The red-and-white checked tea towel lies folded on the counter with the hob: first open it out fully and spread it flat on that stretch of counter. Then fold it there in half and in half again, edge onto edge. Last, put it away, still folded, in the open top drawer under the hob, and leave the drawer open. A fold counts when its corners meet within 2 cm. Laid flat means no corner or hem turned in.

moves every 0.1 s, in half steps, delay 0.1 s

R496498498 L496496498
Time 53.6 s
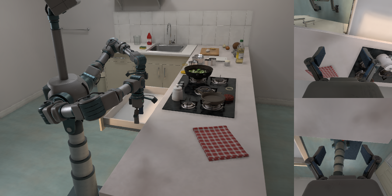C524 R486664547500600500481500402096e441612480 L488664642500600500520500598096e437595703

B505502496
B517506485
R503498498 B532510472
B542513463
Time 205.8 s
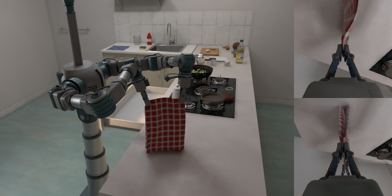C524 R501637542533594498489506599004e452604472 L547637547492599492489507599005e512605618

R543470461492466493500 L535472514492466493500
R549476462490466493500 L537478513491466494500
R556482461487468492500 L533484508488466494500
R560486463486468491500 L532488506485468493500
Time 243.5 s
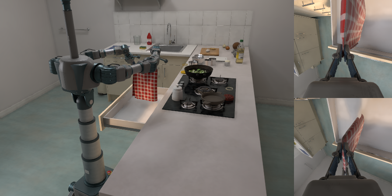C524 R515666771495587549470545416004e503625665 L471669786534587534470545416004e376626742

R486566471494500502500 L489566471496500501500
R477558435490500503500 L477560438490500503500
R470556415490500503500 L469558421488500504500
R468560412491500504500 L468558416491500504500
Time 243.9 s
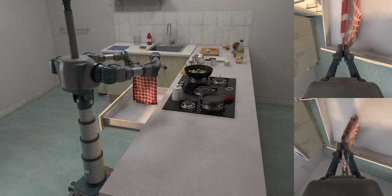C524 R511681760494590544470540414004e510632655 L467684776533590530470540413004e370633743

R471566420491500504500 L472564421492500503500
R474572425491498504500 L474570427492500503500
R474574427492498503500 L475574432494500502500
R473574430494500502500 L475574432494500502500
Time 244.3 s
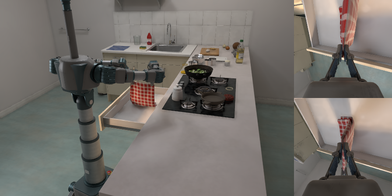C524 R505697744492592539469535412004e516639642 L462699760531592526469535412004e365642743

R473574430496500501500e512526459 L475572432494500502500
R473574430496500501500 L475572432494500502500
R473574430494500502500 L475574432496500501500
R475576429494500502500 L475574432496500501500
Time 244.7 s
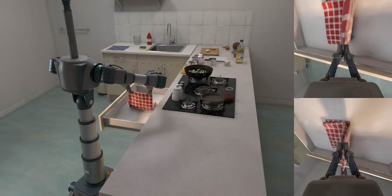C524 R500714729491593536468532411004e518645632 L457716746529593522469532410004e362651741

R475576429494500502500 L476572433494500502500
R473574430 L475572432494500502500
R473574430494498502500 L473572430493500500500
R475570429494498502500 L473568430
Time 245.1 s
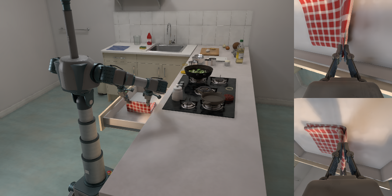C524 R494733712489594532468527409004e518651623 L451734729528594518468527409004e360661737

R477558435494500502500 L477556438496500501500
R479546444 L480546445496500501500
R481538447496500501500 L481536447494500502500
R480534445494500502500 L478532447494500502500
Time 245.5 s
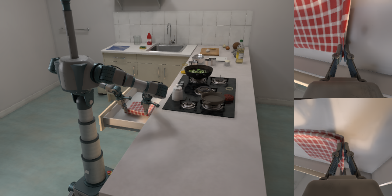C524 R490742702488595530468525409004e518655616 L447743719527595515468524408004e359668732

R479532444494500502500 L479530444e501518487
R480528445496500501500 L479526448496500501500e502516486
R485514466 L486514468e500512490
R495502489498500501500
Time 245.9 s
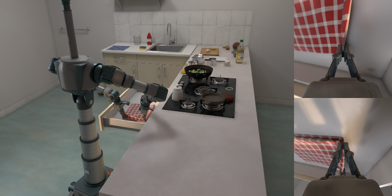C524 R487748691488595527467522408004e518656611 L444749709527595513468522408004e358672730

L496498498498500501500
L498498501
hold
hold
